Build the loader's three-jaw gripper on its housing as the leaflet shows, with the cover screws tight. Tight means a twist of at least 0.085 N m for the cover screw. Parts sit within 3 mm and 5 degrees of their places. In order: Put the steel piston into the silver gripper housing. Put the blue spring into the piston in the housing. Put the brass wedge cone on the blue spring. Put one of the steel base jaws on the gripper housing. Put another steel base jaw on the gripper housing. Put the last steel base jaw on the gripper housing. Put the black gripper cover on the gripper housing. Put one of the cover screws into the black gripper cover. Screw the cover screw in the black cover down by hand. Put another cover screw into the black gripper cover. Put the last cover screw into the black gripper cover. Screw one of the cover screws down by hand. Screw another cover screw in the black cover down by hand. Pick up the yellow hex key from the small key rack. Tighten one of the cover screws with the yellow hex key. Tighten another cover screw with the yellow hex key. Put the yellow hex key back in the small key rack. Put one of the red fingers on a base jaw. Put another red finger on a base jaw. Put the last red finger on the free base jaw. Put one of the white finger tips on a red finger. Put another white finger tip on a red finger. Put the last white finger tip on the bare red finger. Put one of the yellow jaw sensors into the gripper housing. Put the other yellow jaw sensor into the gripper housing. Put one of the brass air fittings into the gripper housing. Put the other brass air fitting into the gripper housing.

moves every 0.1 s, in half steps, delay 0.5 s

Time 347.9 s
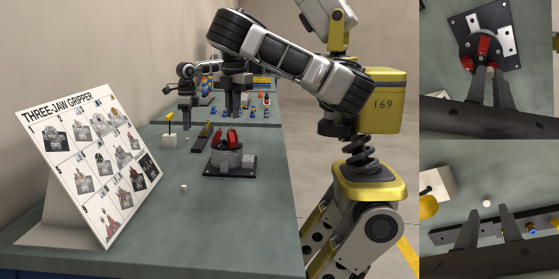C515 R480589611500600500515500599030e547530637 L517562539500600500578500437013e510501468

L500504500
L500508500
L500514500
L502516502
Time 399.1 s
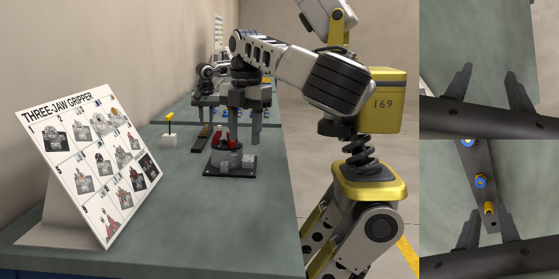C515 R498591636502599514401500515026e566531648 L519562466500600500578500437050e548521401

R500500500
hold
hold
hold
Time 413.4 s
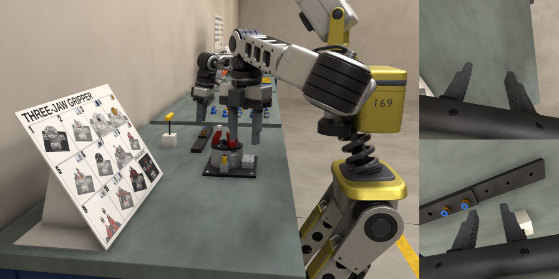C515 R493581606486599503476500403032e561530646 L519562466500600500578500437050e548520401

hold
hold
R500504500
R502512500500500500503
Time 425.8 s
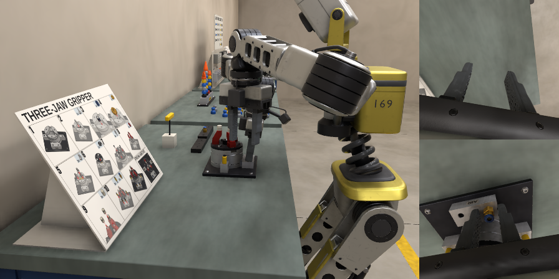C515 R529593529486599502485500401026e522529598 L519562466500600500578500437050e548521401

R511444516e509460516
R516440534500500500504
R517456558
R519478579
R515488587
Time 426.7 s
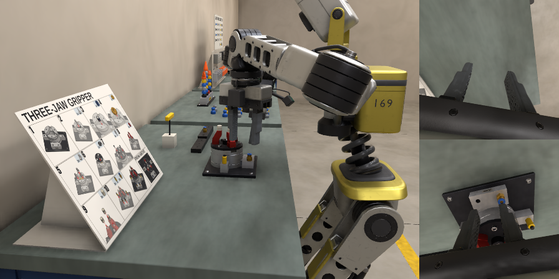C515 R533580539486599502485500401030e527521611 L519562466500600500578500437050e548520401

R480500590500500500495
R474500589
R466502587
R457506583
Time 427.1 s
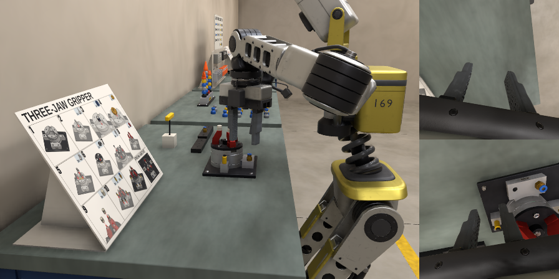C515 R534578558486599502485499401030e542523632 L519562466500600500578500437050e548520401

R450506578
R447504573
R445504569
R447506569502500500504
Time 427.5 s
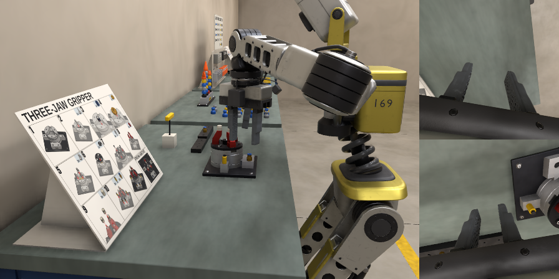C515 R530578575486599501485499401028e558526643 L519562466500600500578500437050e548520401

R449506571
R447506571
R447508573
R448512575
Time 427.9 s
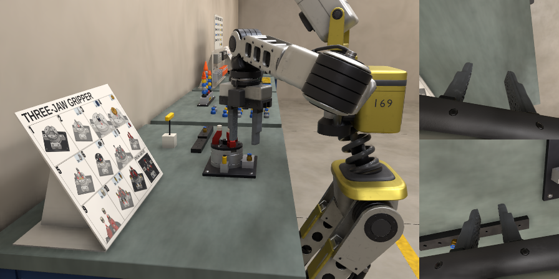C515 R519579592486599501485499401028e570529649 L519562466500600500578500437050e548520401

R453516572e496498497
R466522558500500502503
R478522540
R490514520502500500495
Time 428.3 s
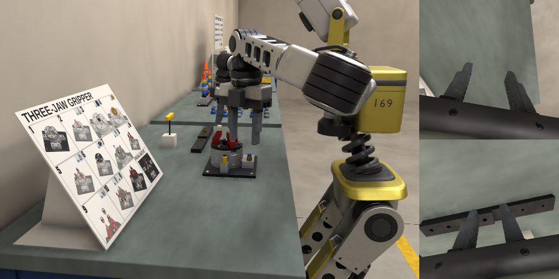C515 R508580607487599502485500401032e572530650 L519562466500600500578500437050e548520401

hold
hold
hold
hold
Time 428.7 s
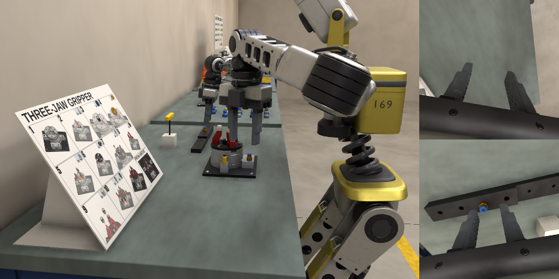C515 R498584622486599501485499401035e572531650 L519562466500600500578500437050e548521401

hold
R500506500
R498512500500502500503
R498520500
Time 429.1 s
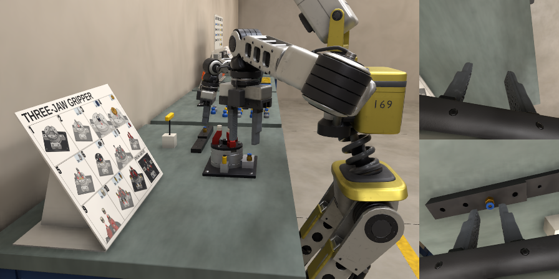C515 R497586625486599502485500401030e571531650 L519562466500600500578500437050e548521401

R498524498498500500493
R498526500
R498526500500500500497
R498520500
R500514500
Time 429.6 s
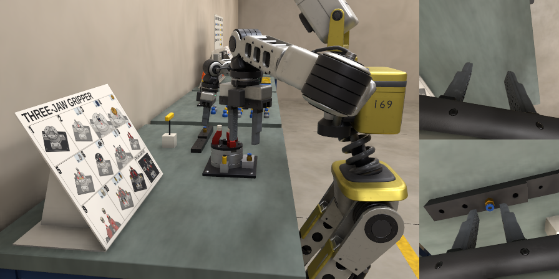C515 R496587625486599502484500401033e571531650 L519562466500600500578500437050e548521401

hold
hold
R500500500
hold
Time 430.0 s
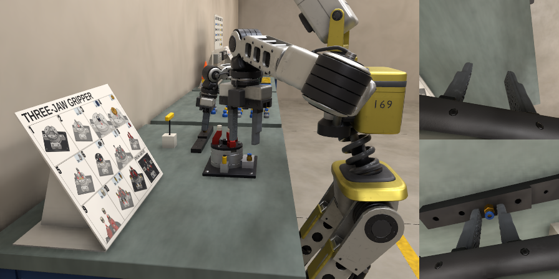C515 R496593625486599502484500401025e571533649 L519562466500600500578500437050e548521401

R500500500500500500475
hold
hold
hold
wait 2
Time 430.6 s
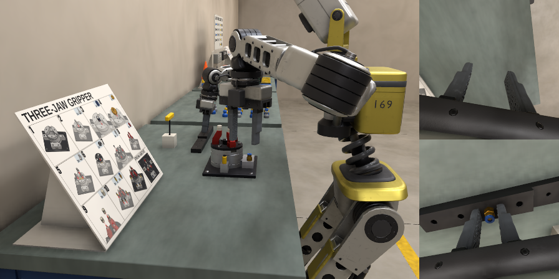C515 R496594625486599502484500401025e571533649 L519562466500600500578500437050e548521401

R500496502
R498490502
R500482502
R500480500
R500484500
R500490500
R500494500
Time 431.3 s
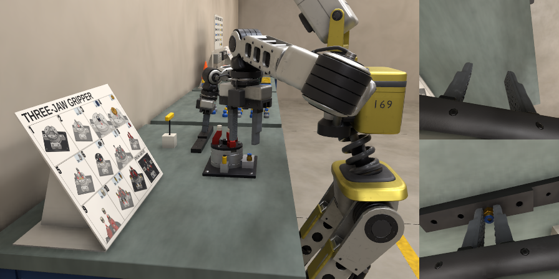C515 R496594625486599502484500401014e571533649 L519562466500600500578500437050e548521401

hold
hold
hold
R498482500
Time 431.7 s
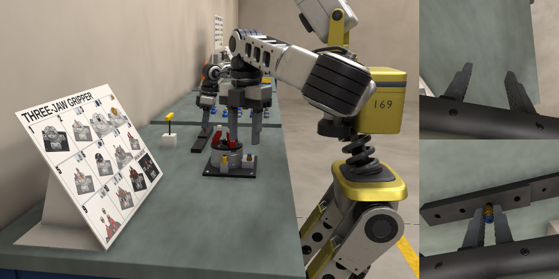C515 R496591625486599502484500401014e571533649 L519562466500600500578500437050e548521401

R501464496
R509450484
R523450468
R534466452
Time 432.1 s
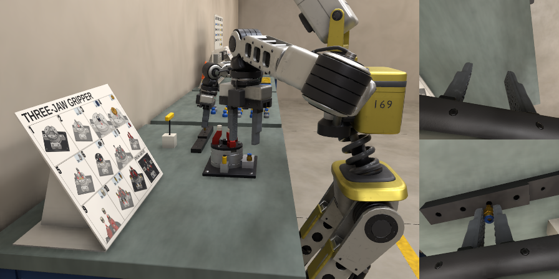C515 R496590625486599502484500401014e571532649 L519562466500600500578500437050e548521401

R543488437
R548500432
R550502433
R550500433e500492500
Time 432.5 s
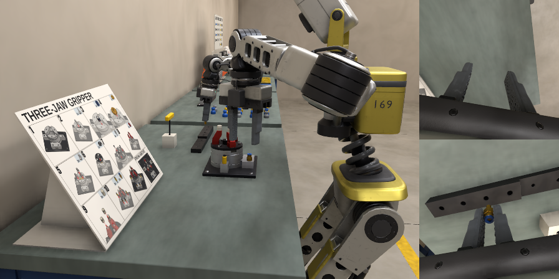C515 R498580621486599502484500401014e572530650 L519562466500600500578500437050e548521401

R550500433
R548498432
R546496434
R546498434
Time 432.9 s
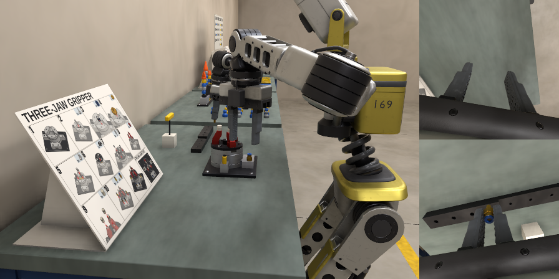C515 R507579609486599502484500401014e573530650 L519562466500600500578500437050e548521401

R546500434
R546500434
R542500433e448484473
R533500425
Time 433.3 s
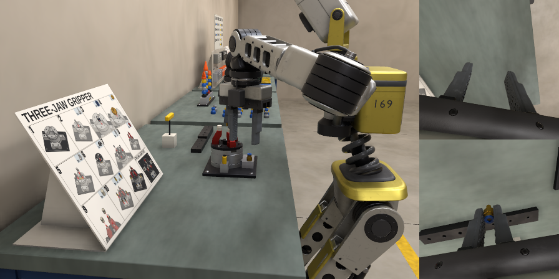C515 R519578593486599502484500401014e570528649 L519562466500600500578500437050e548521401

R524500419
R519500418
R514502419
R510506418
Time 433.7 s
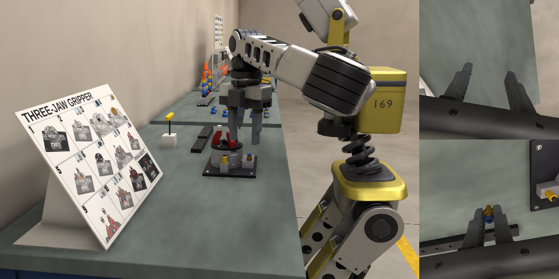C515 R528578580486599502484500401014e564527646 L519562466500600500578500437050e548521401

R504510417
R495520422e439498416
R488528428
R488532451
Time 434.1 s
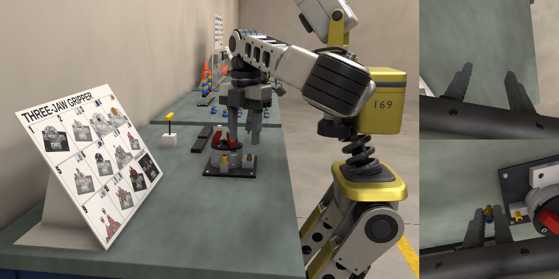C515 R533578563486599503484500401014e547524636 L519562466500600500578500437050e548521401

R491530472
R496518489
hold
R500500500
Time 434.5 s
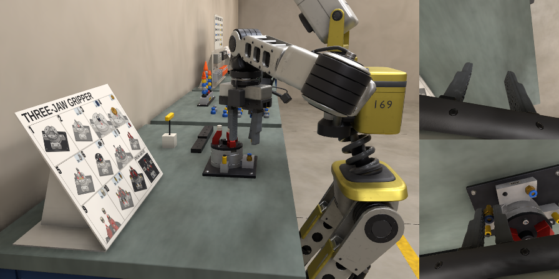C515 R533582546487599503484500401014e531523618 L519562466500600500578500437050e548521401

R500500500
hold
R500502500
R500506500
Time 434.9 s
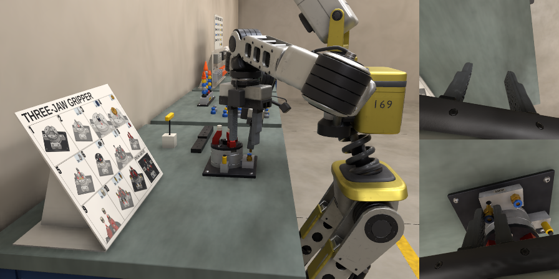C515 R532587540486599502484500401014e526526610 L519562466500600500578500437050e548521401

R498510500
R498512502
R498510502
R500506500
R500504500
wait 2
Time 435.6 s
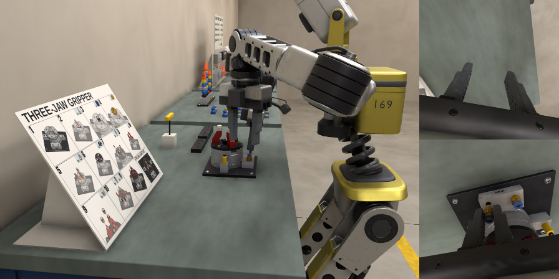C515 R531588540486599502484500401014e526527610 L519562466500600500578500437050e548521401

hold
hold
R498502500
R498504500
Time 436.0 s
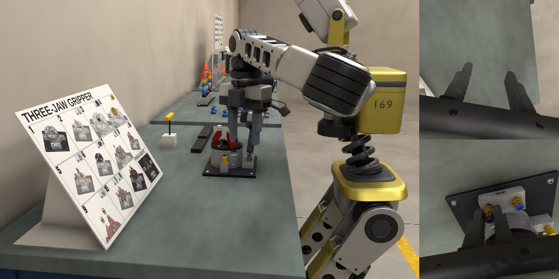C515 R531590540486599502484500401014e526528610 L519562466500600500578500437050e548521401

R500504500
R500504500
R500506500
R498506500
R498504500
R498504500
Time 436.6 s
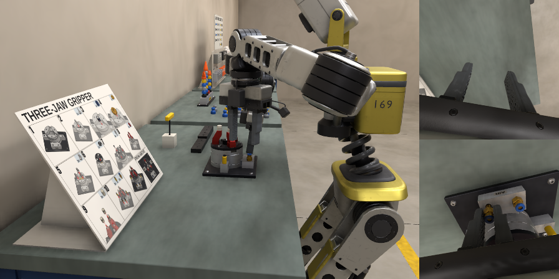C515 R531590540486599502484500401014e526528610 L519562466500600500578500437050e548521401

R498504500
hold
hold
R498502500
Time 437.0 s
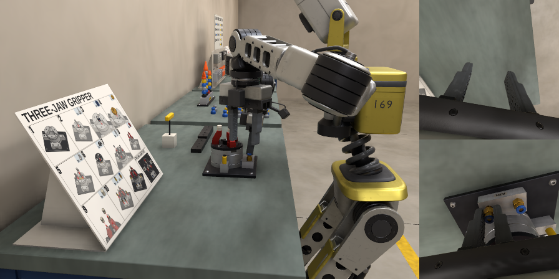C515 R531591540487599502484500401014e526529610 L519562466500600500578500437050e548521401

R500504500
R500506500
R500508500
R500508502
R500508502
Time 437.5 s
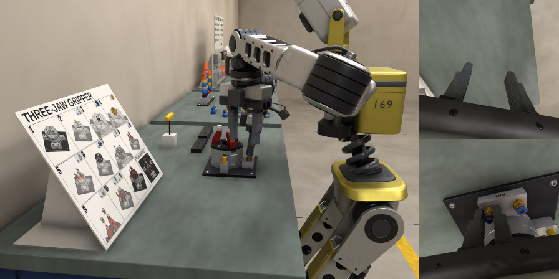C515 R531592540487599502484500401014e526529610 L519562466500600500578500437050e548521401

R498510502
R500512502
R500514502
R500516502
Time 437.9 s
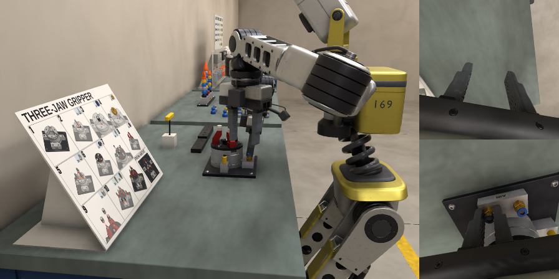C515 R531593540486599502484500401014e526530610 L519562466500600500578500437050e548521401

hold
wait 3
R500512502
R500508502
R500506502
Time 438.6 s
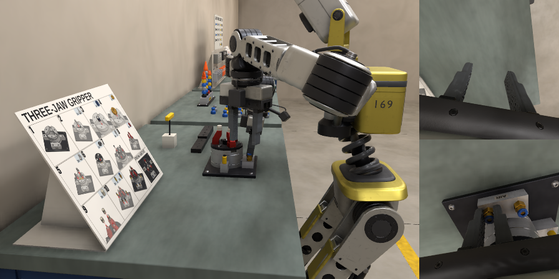C515 R531593540486599502484500401014e526530610 L519562466500600500578500437050e548521401

R500502502
R500500502
R500498502
R500496502
hold
hold
R500498502
R500500502500500500515
R500500502500500500512
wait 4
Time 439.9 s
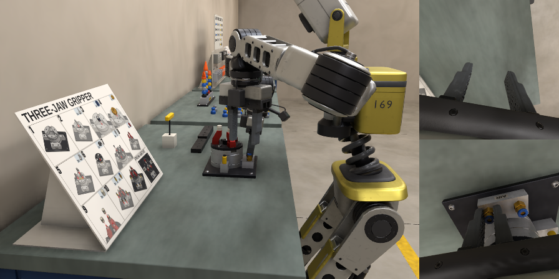C515 R531593540486599502484500401017e526530610 L519562466500600500578500437050e548521401

R502486500
R504470501500500500504
R506450501
R507438504500500498512
R511434508500494498500
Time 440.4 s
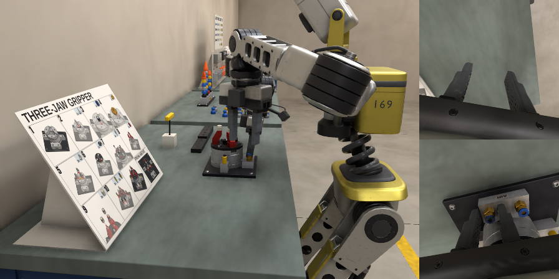C515 R531593540486599502484500401026e526530610 L519562466500600500578500437050e548521401

R516438513500488498518
R519440516500484498500
R521442518500482498518
R520442520500482498500
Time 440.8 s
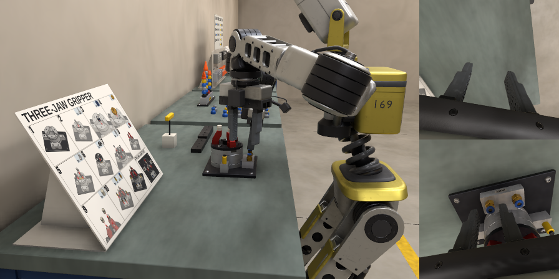C515 R532583541487599502484500401042e527524611 L519562466500600500578500437050e548521401

R520442520500482498518e524466523
R520440520500482498500
R519442518500484498509
R515454515500486498500
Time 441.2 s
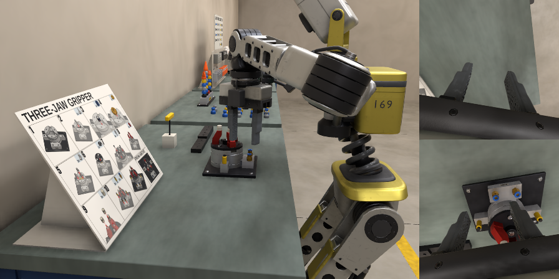C515 R536571544488599500494500400075e529519614 L519562466500600500578500437050e548521401

R510466512502490498500
R505482505
hold
hold
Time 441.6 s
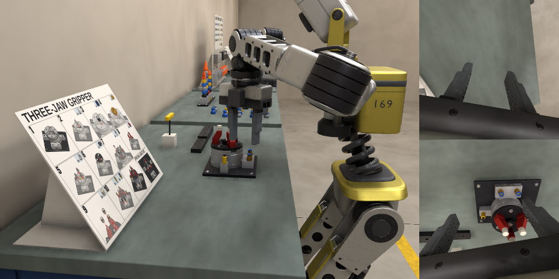C515 R540558548489599499507500400105e535512619 L519562466500600500578500437050e548521401

hold
hold
hold
hold
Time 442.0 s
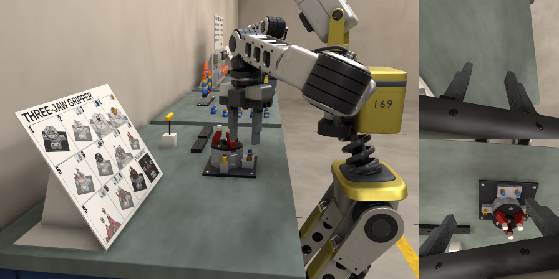C515 R542552550489599499513500401105e537509621 L519562466500600500578500437050e548521401

hold
hold
hold
hold
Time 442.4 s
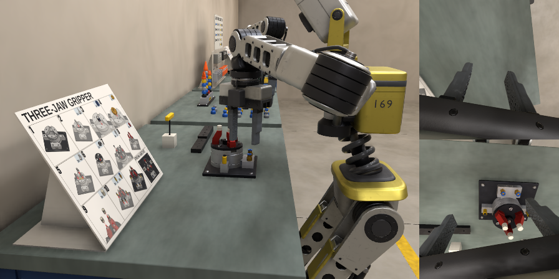C515 R542552550489599499513500401105e537509621 L519562466500600500578500437050e548521401

hold
hold
hold
hold
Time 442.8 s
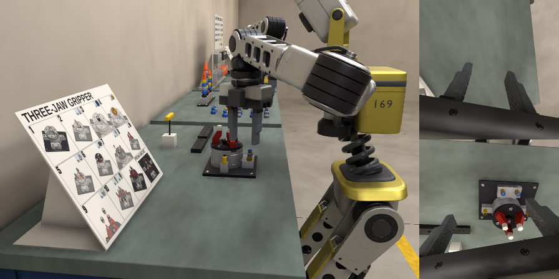C515 R542552550489599499513500401105e537509621 L519562466500600500578500437050e548521401

done
